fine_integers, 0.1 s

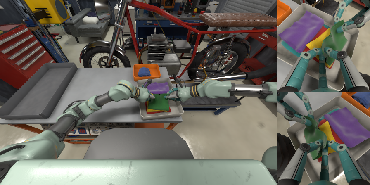R 450 -188 993, 30 65 -70, 54 -72 -44, 1, tips 0 -10 148, 5 7 147, -3 7 147. L 448 -83 991, 32 -64 -70, -51 -74 44, 2, tips 0 9 149, 5 -7 147, -3 -8 146. Base. Head 0 52. Camera 101 -2 1486, 61 0 -79, 0 -100 0
44968,-18787,99254,-23701,-5770,-6344,133,0,-991,14824,523,683,14702,-294,688,14669,44759,-8347,99130,23878,-5283,6510,163,0,913,14853,514,-680,14699,-326,-816,14588,0,0,0,1,9068

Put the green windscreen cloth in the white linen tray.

46455,-19091,97818,-24899,-4395,-4261,952,0,918,13799,-1179,-648,13390,1277,-742,13401,46280,-8157,97857,25016,-3960,4480,910,0,-1082,13760,-1245,715,13332,1134,619,13421,-3,-16,-2,-10,9068
